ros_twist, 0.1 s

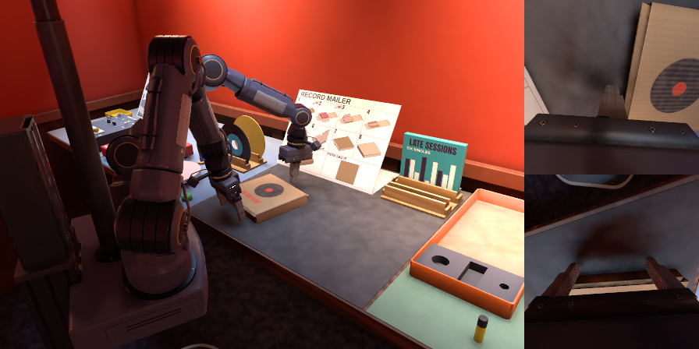R 320 106 27, 17 3 -98, -17 99 0, 104. L 570 176 33, -14 -3 -99, -98 -16 14, 0. Base. Camera 27 -864 623, 34 83 -43, 91 -41 -6

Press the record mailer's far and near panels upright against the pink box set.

right_twist: {linear: {x: 0.049, y: 0.011, z: 0.002}, angular: {x: 0.00, y: 0.00, z: 0.00}}
right_gripper: {position: 0.104}
left_twist: {linear: {x: -0.051, y: -0.010, z: -0.002}, angular: {x: 0.00, y: 0.00, z: 0.00}}
left_gripper: {position: 0.000}
cmd_vel: {linear: {x: 0.000, y: 0.000}, angular: {z: 0.00}}
